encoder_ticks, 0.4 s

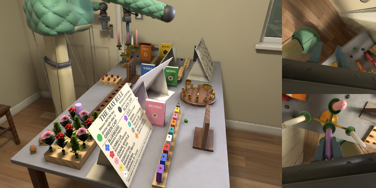R joints 64 46 -84 135 -112 93 -63, 502 -109 338, 0 0 -100, -50 -87 0, 16. L joints 41 64 -62 132 63 -90 -54, 525 283 292, 0 0 -100, 89 -45 1, 36. Torso joints 938. Base. Camera -764 -1639 750, 60 64 -47, 73 -68 0
2780,2575,1087,3582,771,3103,1329,16,2518,2773,1337,3552,2768,1025,1437,36,938,0,0,2048

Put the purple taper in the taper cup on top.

2778,2576,1085,3581,768,3102,1328,8,2518,2773,1337,3552,2768,1025,1437,36,938,0,0,2048
